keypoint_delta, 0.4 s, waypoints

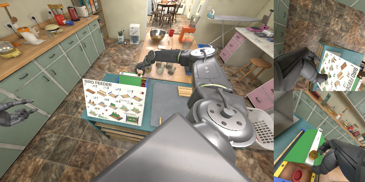R 27 516 590, 2 100 -1, -92 2 40, 42, tips 12 12 104, 20 67 106, 5 67 105, -8 34 55, -18 33 50. L -424 329 178, 60 40 69, 32 -91 25, 25, tips 13 -13 105, 13 -66 106, 6 -37 62, -8 -34 56, -18 -33 50. Base. Head -35 52. Camera 684, 0 79 61, 100 0 0

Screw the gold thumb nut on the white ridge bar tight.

R500499498497502531496499471t501501500i501499500m500499500r500500500l500500500 L500501499500494503498503501t500500500i500500500m500500500r500500499l500500500 B500500500 E501500
